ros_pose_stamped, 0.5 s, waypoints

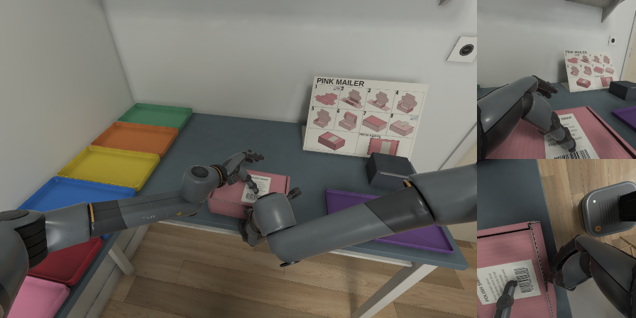R 520 42 829, 71 52 -47, -38 -28 -88, 10, tips 17 33 124, 25 60 125, 6 60 125, -14 61 121. L 648 33 885, 25 -68 -69, -94 -1 -33, 96, tips 19 10 123, 29 -105 124, 6 -105 125, -18 -105 121. Base. Head 9 41. Camera 133 13 1395, 74 11 -66, 15 -99 0
right_pose: {position: {x: 0.5196, y: 0.0417, z: 0.8286}, orientation: {x: -0.767, y: 0.387, z: -0.231, w: 0.457}}
right_gripper: {position: 0.0104}
right_thumb: {thumb_x: 0.0172, thumb_y: 0.0331, thumb_z: 0.1239}
right_index: {index_x: 0.0247, index_y: 0.0602, index_z: 0.1247}
right_middle: {middle_x: 0.0056, middle_y: 0.0599, middle_z: 0.1247}
right_ring: {ring_x: -0.0138, ring_y: 0.0607, ring_z: 0.1212}
left_pose: {position: {x: 0.6480, y: 0.0328, z: 0.8845}, orientation: {x: 0.609, y: -0.689, z: 0.367, w: 0.141}}
left_gripper: {position: 0.0960}
left_thumb: {thumb_x: 0.0187, thumb_y: 0.0101, thumb_z: 0.1226}
left_index: {index_x: 0.0289, index_y: -0.1046, index_z: 0.1239}
left_middle: {middle_x: 0.0056, middle_y: -0.1052, middle_z: 0.1250}
left_ring: {ring_x: -0.0178, ring_y: -0.1049, ring_z: 0.1213}
base: {forward: 0.0000, left: 0.0000, turn_left: 0.000}
head: {pan: 0.150, tilt: 0.720}

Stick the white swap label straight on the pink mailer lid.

right_pose: {position: {x: 0.5197, y: 0.0417, z: 0.8285}, orientation: {x: -0.767, y: 0.387, z: -0.231, w: 0.457}}
right_gripper: {position: 0.0105}
right_thumb: {thumb_x: 0.0173, thumb_y: 0.0331, thumb_z: 0.1239}
right_index: {index_x: 0.0247, index_y: 0.0595, index_z: 0.1239}
right_middle: {middle_x: 0.0056, middle_y: 0.0596, middle_z: 0.1250}
right_ring: {ring_x: -0.0141, ring_y: 0.0605, ring_z: 0.1205}
left_pose: {position: {x: 0.6220, y: 0.0347, z: 0.8793}, orientation: {x: 0.607, y: -0.691, z: 0.368, w: 0.137}}
left_gripper: {position: 0.0956}
left_thumb: {thumb_x: 0.0121, thumb_y: 0.0151, thumb_z: 0.1192}
left_index: {index_x: 0.0285, index_y: -0.1048, index_z: 0.1238}
left_middle: {middle_x: 0.0056, middle_y: -0.1054, middle_z: 0.1250}
left_ring: {ring_x: -0.0173, ring_y: -0.1045, ring_z: 0.1214}
head: {pan: 0.151, tilt: 0.720}
